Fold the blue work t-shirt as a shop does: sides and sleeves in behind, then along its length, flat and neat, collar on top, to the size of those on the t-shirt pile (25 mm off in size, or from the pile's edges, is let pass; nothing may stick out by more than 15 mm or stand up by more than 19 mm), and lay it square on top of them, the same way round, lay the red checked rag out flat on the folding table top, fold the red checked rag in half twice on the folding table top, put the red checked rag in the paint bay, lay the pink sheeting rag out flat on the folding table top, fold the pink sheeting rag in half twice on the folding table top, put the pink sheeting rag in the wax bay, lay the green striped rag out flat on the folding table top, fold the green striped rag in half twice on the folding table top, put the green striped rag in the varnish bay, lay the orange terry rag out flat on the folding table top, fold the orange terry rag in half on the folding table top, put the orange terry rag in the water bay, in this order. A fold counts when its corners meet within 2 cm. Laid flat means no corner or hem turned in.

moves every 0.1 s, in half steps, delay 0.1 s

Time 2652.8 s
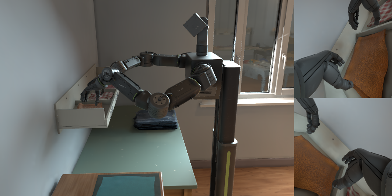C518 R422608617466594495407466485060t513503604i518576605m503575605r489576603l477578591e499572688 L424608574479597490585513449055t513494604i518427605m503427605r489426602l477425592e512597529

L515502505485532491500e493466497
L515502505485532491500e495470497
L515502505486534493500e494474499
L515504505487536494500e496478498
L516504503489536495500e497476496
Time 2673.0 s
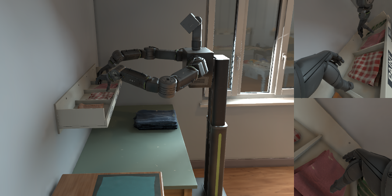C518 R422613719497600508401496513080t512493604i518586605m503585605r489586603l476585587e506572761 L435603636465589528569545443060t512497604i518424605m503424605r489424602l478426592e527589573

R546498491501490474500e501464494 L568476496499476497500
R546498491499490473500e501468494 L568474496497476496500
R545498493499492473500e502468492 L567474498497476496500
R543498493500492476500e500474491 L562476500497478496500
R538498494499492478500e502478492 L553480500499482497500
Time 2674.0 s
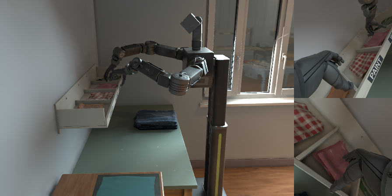C518 R435612716521597510402521504080t512493604i518586605m503585605r489586603l476585587e507562761 L452597635462591519581542460060t512497604i518424605m503424605r489424602l478426592e539584564

hold
hold
B503500500
B512500500
B525500500
B535500500
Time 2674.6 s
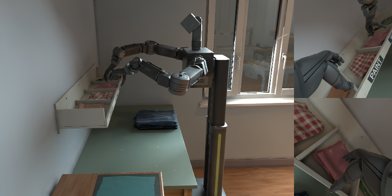C518 R433612716521597510402520504080t512493604i518586605m503585605r489586603l476585587e502562760 L451596635462591518581542460060t512497604i518424605m503424605r489424602l478426592e534584564

B540500500
B540500501
B535500501
B526500500
B513500500
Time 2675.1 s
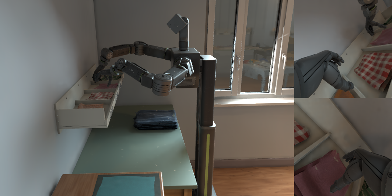C518 R410613716522597510402521504080t512493604i518586605m503585605r489586603l476585587e483562761 L427598635463591519582541460060t512497604i518424605m503424605r489424602l478426592e516584564

hold
hold
hold
hold
hold
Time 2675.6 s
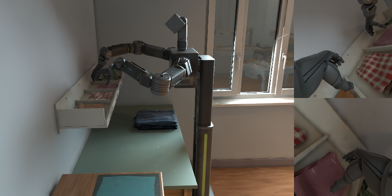C518 R412612716521597510402520504080t512493604i518586605m503585605r489586603l476585587e482562761 L429596635462591518581542460060t512497604i518424605m503424605r489424602l478426592e515584564

hold
hold
hold
hold
hold
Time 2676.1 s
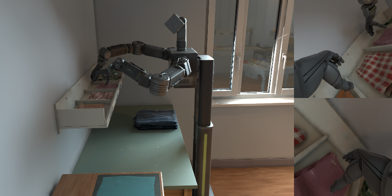C518 R411612716521597510402521504080t512493604i518586605m503585605r489586603l476585587e482562761 L428597635462591518581542460060t512497604i518424605m503424605r489424602l478426592e515584564

hold
hold
R502502501
R504504502e497496492
R502506501e496496489
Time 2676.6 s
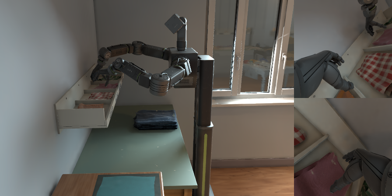C518 R410613716521597510402521504080t512493604i518586605m503585605r489586603l476585587e482562761 L428597635463591518581542460060t512497604i518424605m503424605r489424602l478426592e515584564

R500508500e498496490
R498510499e496500489
R498514499e496502489
R498514499
R498514499
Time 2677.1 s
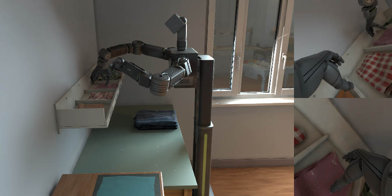C518 R410615716521597510402521504080t512493604i518586605m503585605r489586603l476585587e482562759 L428597635463591518581542460060t512497604i518424605m503424605r489424602l478426592e515584564

R498512499
R498512499
R499512502
R499514502
R497514501
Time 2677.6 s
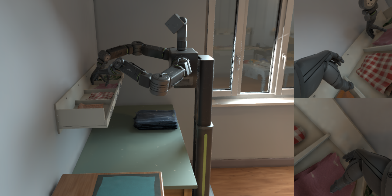C518 R409618715521597510402521504080t512493604i518586605m503585605r489586603l476585587e481563758 L428597635463591518581542460060t512497604i518424605m503424605r489424602l478426592e515584564

R497514501
R498512499
R498512499
R498512499
R500512500
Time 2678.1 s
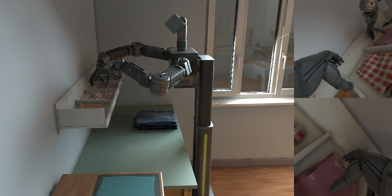C518 R408621715521597510402521504080t512493604i518586605m503585605r489586603l476585587e481565757 L428597635463591518581542460060t512497604i518424605m503424605r489424602l478426592e515584564

R500510500
hold
R501502503
hold
hold
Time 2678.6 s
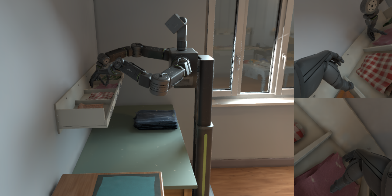C518 R407623715521597510402521504080t512493604i518586605m503585605r489586603l476585587e480566757 L428597635463591518581542460060t512497604i518424605m503424605r489424602l478426592e515584564

R504500502
R504502500
R505504498
R504506495
R504508495
R505510498
R504510500
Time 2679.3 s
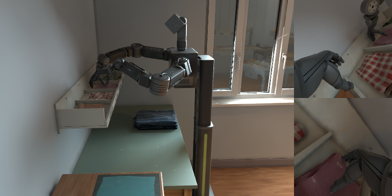C518 R407624714521597510402521504080t512493604i518586605m503585605r489586603l476585587e480567756 L428597635463591518581542460060t512497604i518424605m503424605r489424602l478426592e515584564

R505510503
R503510504
R503510504
R503508504
R504498502
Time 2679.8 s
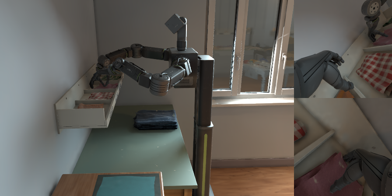C518 R408626714521597510402520504080t512493604i518586605m503585605r489586603l476585587e480568756 L428597635462591518581542460060t512497604i518424605m503424605r489424602l478426592e515584564

R503498504
hold
hold
hold
Ri500500499
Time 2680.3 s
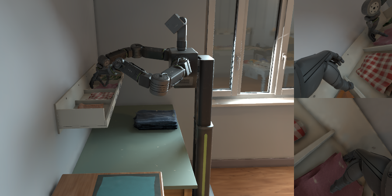C518 R407626714521597510402521504080t512493604i518586605m503585605r489586603l476585587e480567757 L428597635463591518581542460060t512497604i518424605m503424605r489424602l478426592e515584564

hold
Ri500500499
R504502502i500501499
Ri500503498
Ri500504498
R503500499i501505497
R501500498i501506497
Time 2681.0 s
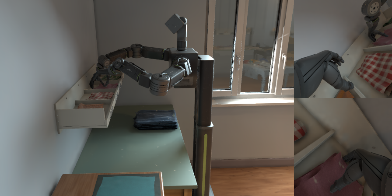C518 R408626714521597510402520504079t512493604i517584606m503585605r489586603l476585587e480568757 L428597635463591518581542460060t512497604i518424605m503424605r489424602l478426592e515584564

R500500496i501508496
R500502496i501508496
R501502494i501508496
R503500495i501507496
R503500495i501507496
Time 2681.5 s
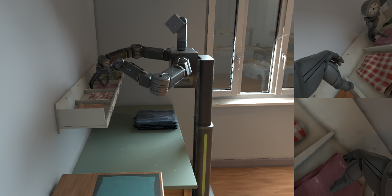C518 R407626713521597510402521504081t512493604i518589604m503586605r489586603l476585587e480568755 L428597635463591518581542460060t512497604i518424605m503424605r489424602l478426592e515584564

R501500494i501506496m501500500
R501500494i501505496
R501500494i501504497
hold
R503500499498500499500i500496502
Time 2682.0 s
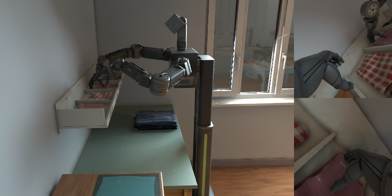C518 R407626711521597510402521504081t512493604i519594601m503585605r489586603l476585587e479568754 L428597635463591518581542460060t512497604i518424605m503424605r489424602l478426592e515584564

Ri499492504
Ri499491504
hold
Ri500496502
hold
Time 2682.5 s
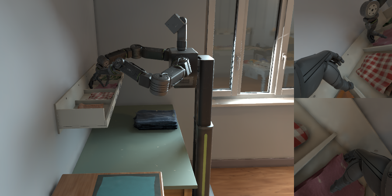C518 R407626711521597509402521504081t512493604i518587604m504586605r489586603l476585587e479568754 L428597635463591518581542460060t512497604i518424605m503424605r489424602l478426592e515584564

Ri500496501
hold
Ri500497501
hold
hold
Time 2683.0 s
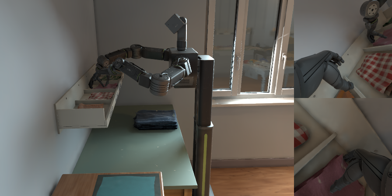C518 R407626711521597509402521504080t512493604i517585606m504586605r489586603l476585587e479568754 L428597635463591518581542460060t512497604i518424605m503424605r489424602l478426592e515584564

R504502500i501499500
R504502497
R504502495
R504502495
R505502494501500498500i501503499
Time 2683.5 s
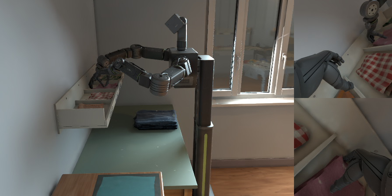C518 R407626710521597509402520504078t512493604i517582606m504586605r489586603l476585587e479568753 L428597635463591518581542460060t512497604i518424605m503424605r489424602l478426592e515584564

R505500494
R503500493i502504498
R503502493i502505498
R503502493i502505498
R505502494i502506497
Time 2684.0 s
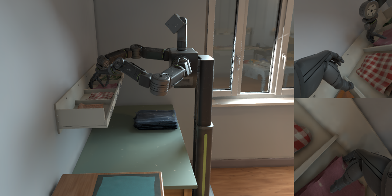C518 R407626709521597509402521504078t512493604i518582606m504586605r489586603l476585587e479568752 L428597635463591518581542460060t512497604i518424605m503424605r489424602l478426592e515584564

R504500495i502506497
R504500495i501506497
Ri501506496
Ri501507496
Ri501506496
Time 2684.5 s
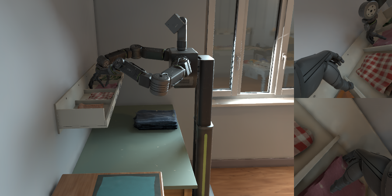C518 R407626707521597510402521504081t512493604i518588604m504586605r489586603l476585587e479568751 L428597635463591518581542460060t512497604i518424605m503424605r489424602l478426592e515584564

Ri499500500
Ri499496503
Ri499494503
R503496504
R503494504
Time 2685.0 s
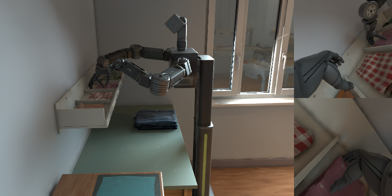C518 R407626707522597510402521504081t512493604i518587605m504586605r489586603l476585587e479568751 L428597635463591518581542460060t512497604i518424605m503424605r489424602l478426592e515584564

R503490504
R504486502
R504482502
R502480501
R503478504
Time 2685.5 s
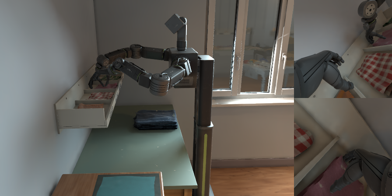C518 R407624707522597510402521504080t512493604i518586605m504586605r489586603l476585587e479567751 L428597635463591518581542460060t512497604i518424605m503424605r489424602l478426592e515584564

R505478504
R507480510
R509482513
R510484516
R508486515
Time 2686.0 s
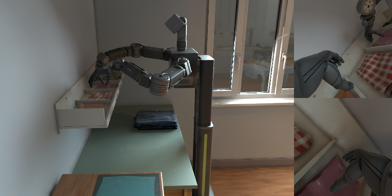C518 R408620709521597510402521504080t512493604i518586605m504586605r489586603l476585587e480565753 L428597635463591518581542460060t512497604i518424605m503424605r489424602l478426592e515584564

R507490512
R507492510
hold
hold
hold
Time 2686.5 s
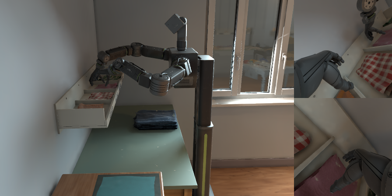C518 R409618710522597510402521504080t512493604i518586605m504586605r489586603l476585587e480564755 L428597635463591518581542460060t512497604i518424605m503424605r489424602l478426592e515584564

R504500502
R503504499
R503508499
R501512498
R499514497
R499516497
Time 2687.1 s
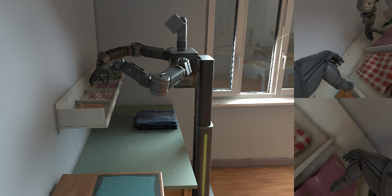C518 R408620710522597510402521504080t512493604i518586605m504586605r489586603l476585587e480565754 L428597635463591518581542460060t512497604i518424605m503424605r489424602l478426592e515584564

R500516496
R500516496
R499512497
R501508498
hold
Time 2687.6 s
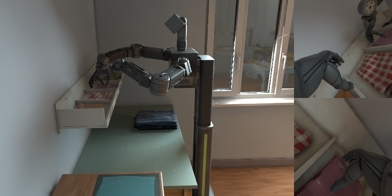C518 R408623709522597510402521504080t512493604i518586605m504586605r489586603l476585587e479567753 L428597635463591518581542460060t512497604i518424605m503424605r489424602l478426592e515584564

hold
hold
hold
R501502503
R501504503
R502506501
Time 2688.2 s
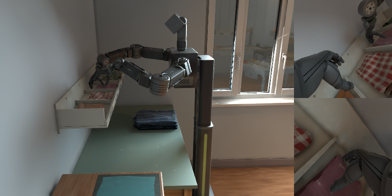C518 R407624708522597510402521504080t512493604i518586605m504586605r489586603l476585587e479568752 L428597635463591518581542460060t512497604i518424605m503424605r489424602l478426592e515584564

R502506501499500502500
R504508502
R503508504
R503506504
R503506504
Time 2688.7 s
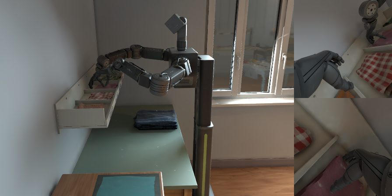C518 R407625708521597509402521504080t512493604i518586605m504586605r489586603l476585587e479569753 L428597635463591518581542460060t512497604i518424605m503424605r489424602l478426592e515584564

R503506504
R501508503
hold
R504498502
hold
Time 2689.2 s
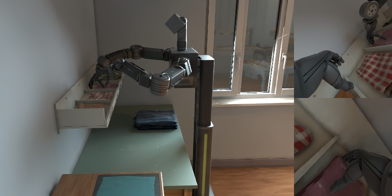C518 R407626708521597509402520504080t512493604i518585605m504586605r489586603l476585587e479569752 L428597635462591518581542460060t512497604i518424605m503424605r489424602l478426592e515584564

Ri500500501
hold
hold
hold
hold
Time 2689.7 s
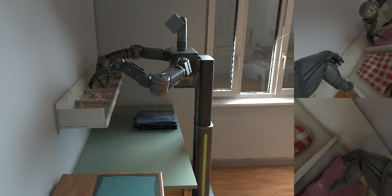C518 R407626708521597509402521504080t512493604i518585605m504586605r489586603l476585587e479569753 L428597635463591518581542460060t512497604i518424605m503424605r489424602l478426592e515584564

hold
R503502504i499501500
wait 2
R504500500
Ri500501500
R505502498
R506502496i501500500
R507500494
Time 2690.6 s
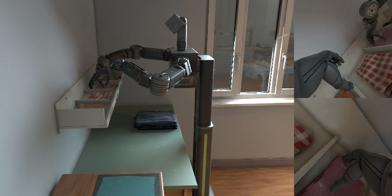C518 R408626708521597509402520504080t512493604i516586605m504586605r489586603l476585587e479569753 L428597635463591518581542460060t512497604i518424605m503424605r489424602l478426592e515584564

R507500494
R506500496i502499500
R506500496
R508502497
R508500497
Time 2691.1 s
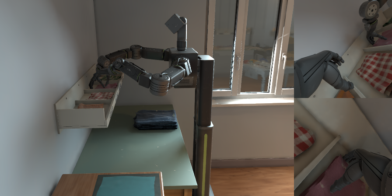C518 R408626707521597509402520504080t512493604i518586605m504586605r489586603l476585587e479569752 L428597635463591518581542460060t512497604i518424605m503424605r489424602l478426592e515584564

R508500497i501499501
R506500496
Ri501498501
hold
Ri500498501
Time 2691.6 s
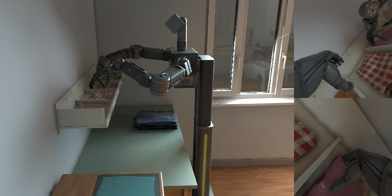C518 R409626706521597509402520504080t512493604i518586605m504586605r489586603l476585587e479569752 L428597635463591518581542460060t512497604i518424605m503424605r489424602l478426592e515584564

hold
Ri500498500
hold
R503500504
R505496504
R503492504
R503488504
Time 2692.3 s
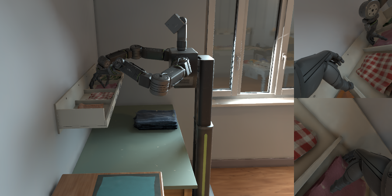C518 R409626706521597509402521504080t512493604i518585605m504586605r489586603l476585587e479569752 L428597635463591518581542460060t512497604i518424605m503424605r489424602l478426592e515584564

R501482503
R504478502i500501500
R503476504
R504478506
R504480511
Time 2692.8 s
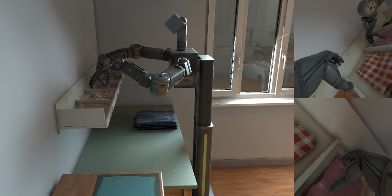C518 R409622706521597509402521504080t512493604i518585605m504586605r489586603l476585587e479567752 L428597635463591518581542460060t512497604i518424605m503424605r489424602l478426592e515584564

R503480512e504484502
R504482515e504480502
R502486514e503480499
R505490513
R504492511
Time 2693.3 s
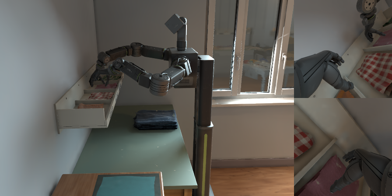C518 R409619708521597509402521504080t512493604i518585605m504586605r489586603l476585587e480563753 L428597635463591518581542460060t512497604i518424605m503424605r489424602l478426592e515584564

R503494508
hold
R503498504
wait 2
R505494509
R506488516
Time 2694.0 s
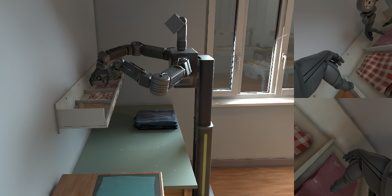C518 R409618709521597509402521504080t512493604i518585605m504586605r489586603l476585587e480563754 L428597635463591518581542460060t512497604i518424605m503424605r489424602l478426592e515584564

R507478528
R508472539
R509468557502500501500e515480534
R511468571503500499500e522470539
R510474582e524474544
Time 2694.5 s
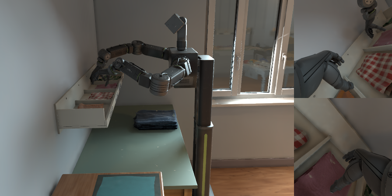C518 R410614716521597510402520504080t512493604i518585605m504586605r489586603l476585587e483559761 L428597635463591518581542460060t512497604i518424605m503424605r489424602l478426592e515584564

R509480586e524486549
R507488589e523496550
R504494590e522502548
R505496588
R503496588
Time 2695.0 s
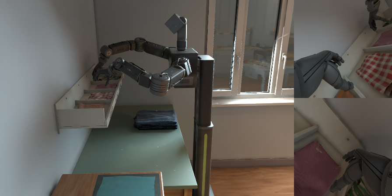C518 R411611734521597510402521504080t512493604i518585605m504586605r489586603l476585587e488557771 L428597635463591518581542460060t512497604i518424605m503424605r489424602l478426592e515584564

R505496584
R504496581
R506498582
R505498584
R504500586e520508529
